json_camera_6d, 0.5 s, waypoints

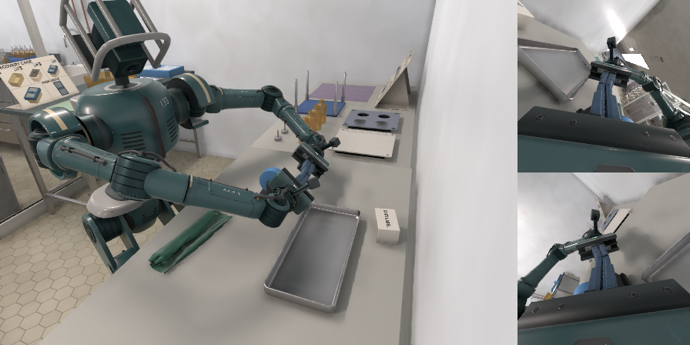R 124 15 927, 44 -34 83, 69 72 -6, 1. L 133 4 949, -29 44 -85, -76 -65 -8, 2. Base. Camera 1440, -5 -88 -48
{"right": {"position": [0.124, 0.015, 0.927], "rotation": [0.580, -0.601, -0.550, 0.688, 0.722, -0.064], "gripper": 0.001}, "left": {"position": [0.133, 0.004, 0.949], "rotation": [0.585, -0.620, -0.523, -0.758, -0.647, -0.081], "gripper": 0.002}, "base": [0.000, 0.000, 0.000]}

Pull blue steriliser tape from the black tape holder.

{"right": {"position": [0.123, 0.015, 0.927], "rotation": [0.579, -0.606, -0.546, 0.685, 0.724, -0.077], "gripper": 0.003}, "left": {"position": [0.134, 0.005, 0.948], "rotation": [0.585, -0.620, -0.523, -0.758, -0.647, -0.081], "gripper": 0.008}, "base": [0.000, 0.000, 0.000]}
